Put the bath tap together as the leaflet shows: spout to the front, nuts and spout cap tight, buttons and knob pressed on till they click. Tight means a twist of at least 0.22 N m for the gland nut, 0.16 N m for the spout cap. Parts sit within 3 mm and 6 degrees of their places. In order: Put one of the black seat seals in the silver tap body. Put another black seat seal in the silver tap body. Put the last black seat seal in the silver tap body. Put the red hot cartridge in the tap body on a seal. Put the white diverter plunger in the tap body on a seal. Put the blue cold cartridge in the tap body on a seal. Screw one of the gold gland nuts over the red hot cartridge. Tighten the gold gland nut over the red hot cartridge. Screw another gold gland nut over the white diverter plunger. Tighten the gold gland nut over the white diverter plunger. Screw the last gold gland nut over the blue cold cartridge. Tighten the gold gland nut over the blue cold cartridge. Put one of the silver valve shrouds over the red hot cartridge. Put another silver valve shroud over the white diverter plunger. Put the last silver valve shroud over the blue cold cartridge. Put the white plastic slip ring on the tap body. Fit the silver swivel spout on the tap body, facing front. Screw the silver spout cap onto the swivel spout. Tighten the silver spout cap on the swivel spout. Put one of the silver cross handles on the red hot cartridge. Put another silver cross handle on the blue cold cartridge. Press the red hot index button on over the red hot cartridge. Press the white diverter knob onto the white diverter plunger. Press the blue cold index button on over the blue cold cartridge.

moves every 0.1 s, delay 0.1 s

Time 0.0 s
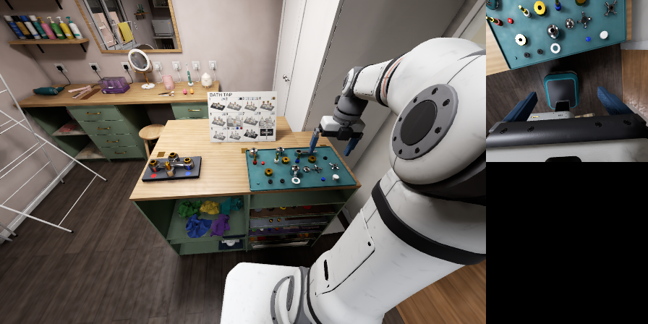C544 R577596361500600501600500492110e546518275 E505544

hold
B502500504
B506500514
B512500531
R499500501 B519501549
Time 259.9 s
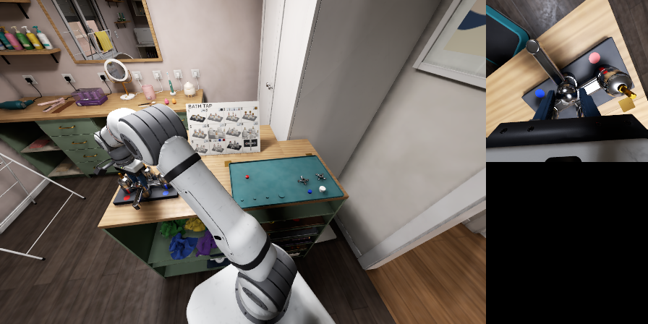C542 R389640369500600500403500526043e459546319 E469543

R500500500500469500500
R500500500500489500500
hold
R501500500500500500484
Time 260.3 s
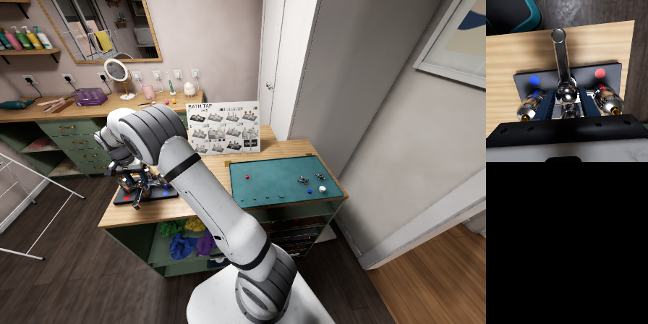C542 R389640369500600500401500487043e459546320 E469543

hold
hold
hold
R500499500500504500500
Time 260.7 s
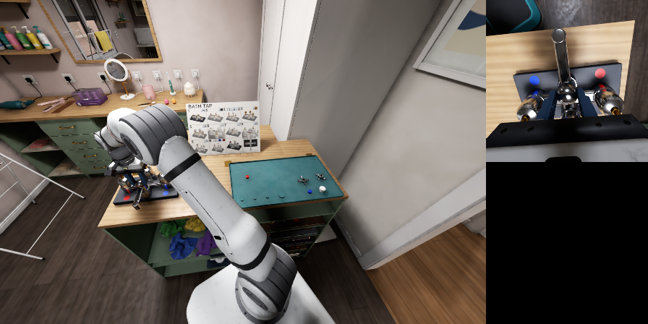C542 R389640369500600500401500487036e459546320 E469543

R500499500500523500500
R500499500501543500500
R500499500501551499500
R500499500501553499500
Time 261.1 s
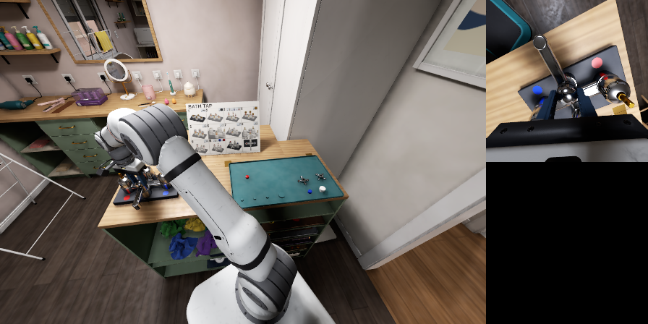C542 R389640369500600500408500539036e459546319 E469543

R500499500501553500500
R500499500501553500500
R500499500500554499500
R500499500501554499500
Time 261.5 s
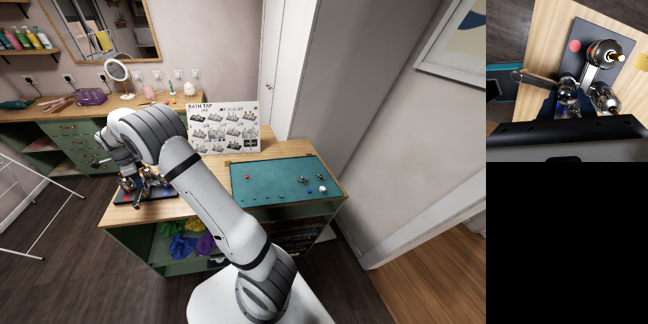C542 R389640369500600500455500589036e459546319 E469543

R500499500501553500500
R500499500501553500500
R500499500501553500500
R500499500501554500500
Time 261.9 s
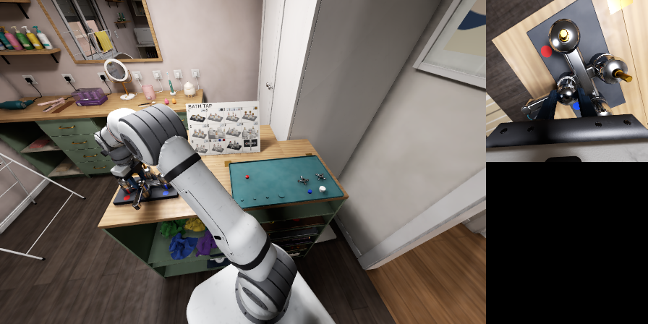C542 R389640369500600500542500591036e459546319 E469543

R500499500501554499500
R500499500501553499500
R500499500501553499500
R500499500501553499500
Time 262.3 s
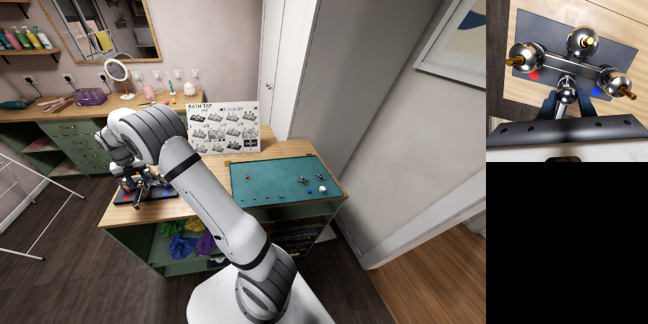C542 R389640369500600499595501532036e459546320 E469543

R501499500501553499500
R501499500501554499500
R501499500501554499500
R501499500501553499500
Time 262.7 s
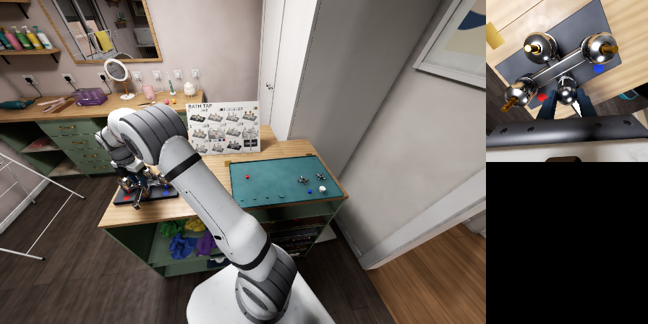C542 R389641369499600500589501454036e459546319 E469543

R501499500500553499500
R501499500500554499500
R501499500500554499500
R501499500500553499500
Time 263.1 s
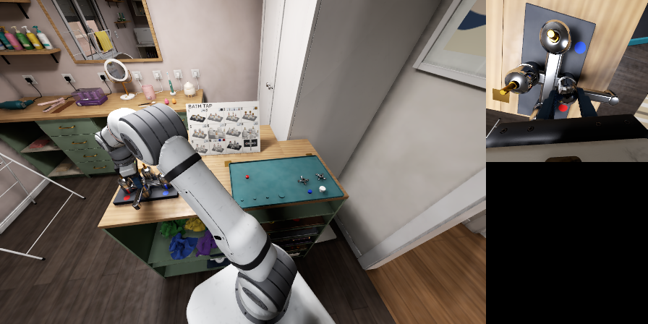C542 R389641369499600500538500407036e459546319 E469543

R501499500500553499500
R501499500500550499500
R501499500500531499500
R501499500500511499500
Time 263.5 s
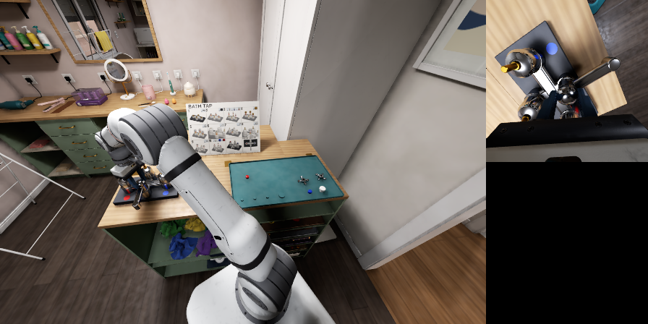C542 R389641369499600500463500407036e459546319 E469543

hold
hold
R501499500500500500514
R501499500500500500507
hold
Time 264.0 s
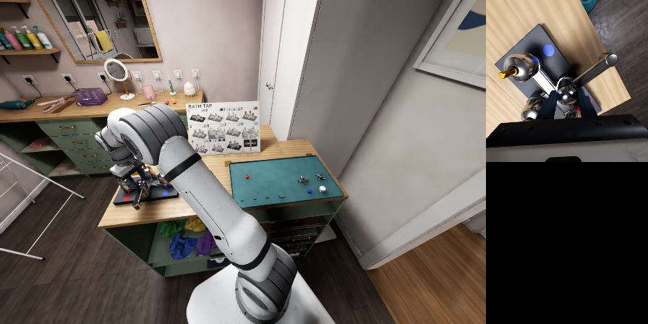C542 R389641369499600500462500408040e459546319 E469543

hold
R499500500500496499500
R500500500500478500500
R500500500500458500500
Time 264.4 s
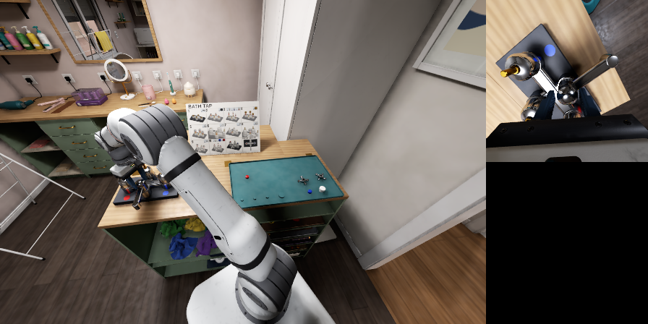C542 R389641369500600500475500403043e459546319 E469543

R500500500500448500500
R500500499499447500500
R500500500499447500500
R500499500499446500500
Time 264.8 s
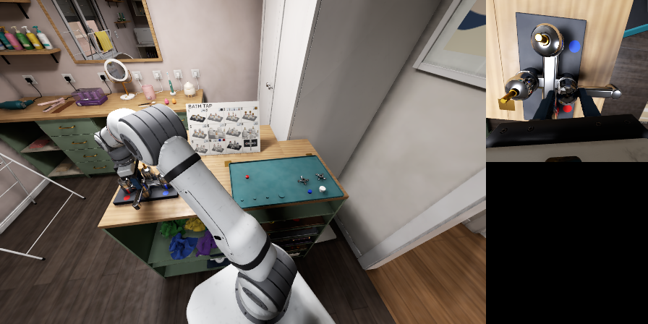C542 R389641369500600500542500409043e459546319 E469543

R500500500499446500500
R500500500499447501500
R501500500499447501500
R501499500500447500500
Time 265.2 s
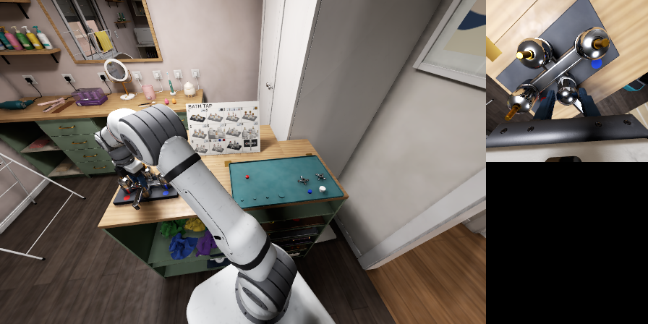C542 R389641369500600500597500477043e459546320 E469543

R500500500500447500500
R499500499499446500500
R500500500499446500500
R500499500500447500500
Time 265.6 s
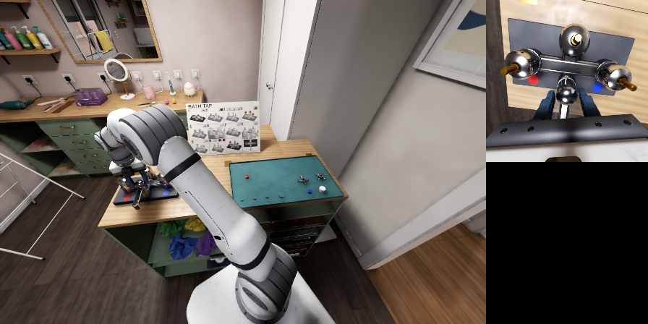C542 R389641369500600500589500546043e459546319 E469543

R500499500500447501500
R500500500499447501500
R501500500499447500500
R500500500500446500500
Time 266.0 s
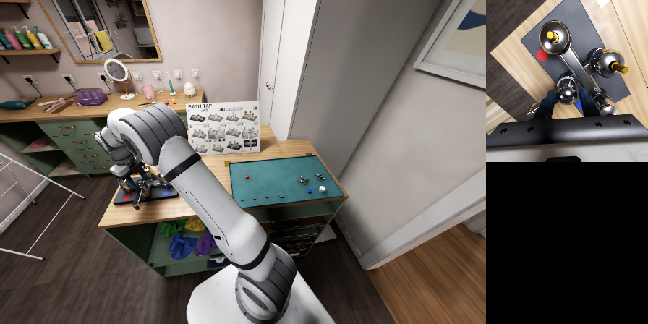C542 R389641369500600500519500598043e459546320 E469543

R500499499500446500500
R500500500500447500500
R500500500500447500500
R500500500499446500500
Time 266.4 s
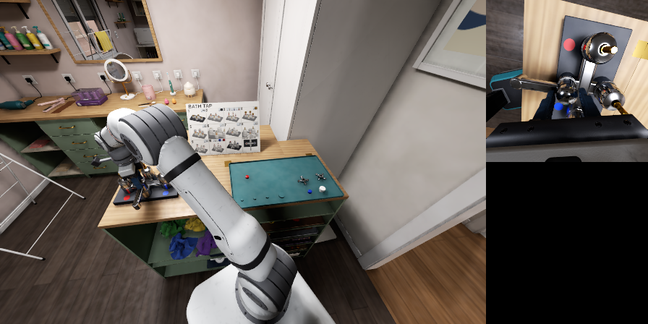C542 R389641369500600500442500582043e459546319 E469543

R500499500499446500500
R500500500500447501500
R501500500500447501500
R501499500499450500500
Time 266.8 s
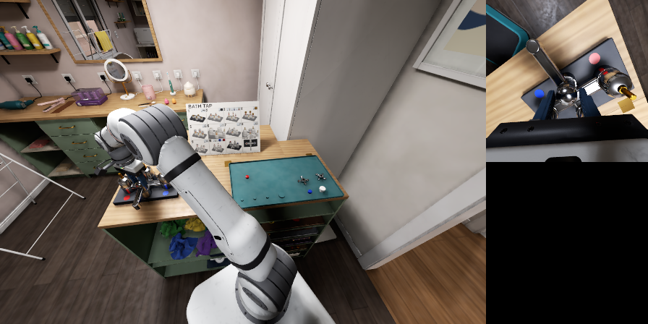C542 R389641369500600500401500515043e459546319 E469543

R500500500500469500500
R499500500500489500500
R500499499
R500500500500500500484
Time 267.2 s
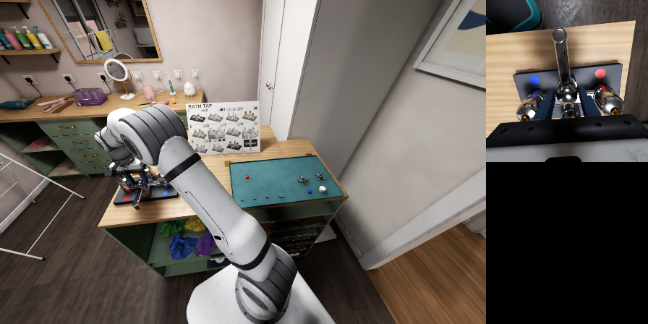C542 R389640369500600500401500486043e459546320 E469543

hold
hold
hold
R500499500500504500500
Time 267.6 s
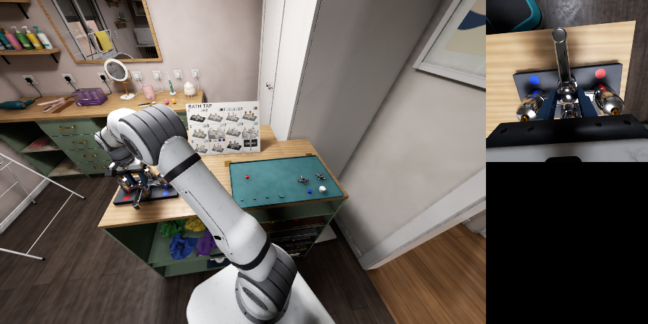C542 R389641369500600500401500486036e459546320 E469543

R500499500500522500500
R500499500500540500500
R500500500501548500500
R500500500501550500500
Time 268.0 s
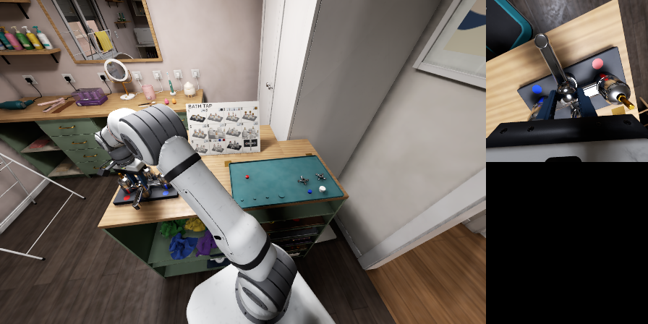C542 R389641369500600500404500527036e459546320 E469543

R500500500500550500500
R500500500500550500500
R500500500501550499500
R500500500501550499500
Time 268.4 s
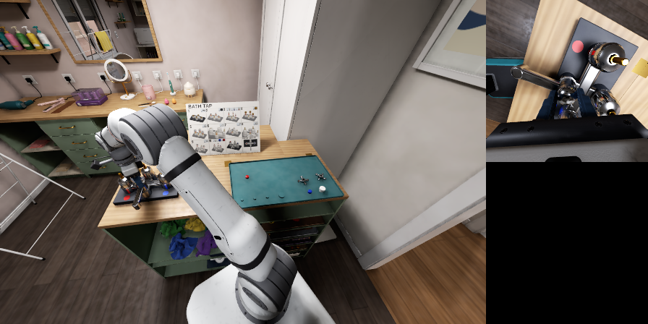C542 R389641369499600500448500585036e459546320 E469543

R500500500501550500500
R500500500500550500500
R500500500501550500500
R500500500501550500500
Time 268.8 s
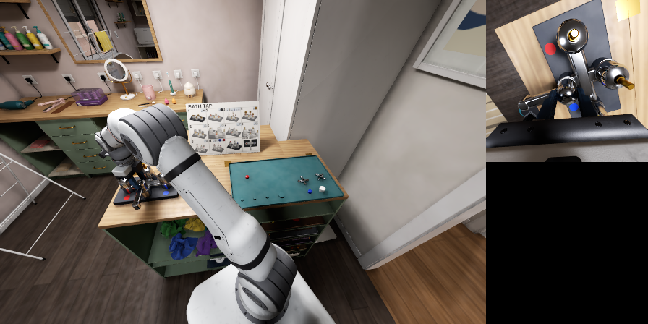C542 R389641369500600500530500596036e459546320 E469543

R500500500501550499500
R500500500501547499500
R500500500501530499500
hold
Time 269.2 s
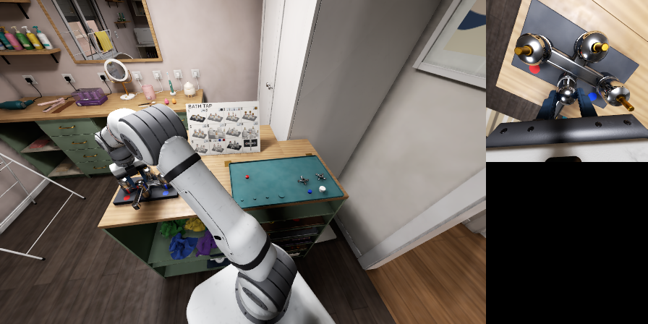C542 R389641369500600500578500563036e459546320 E469543

hold
R500499500500502500500
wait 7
R500498500500502500515
R500498500500501500513
hold
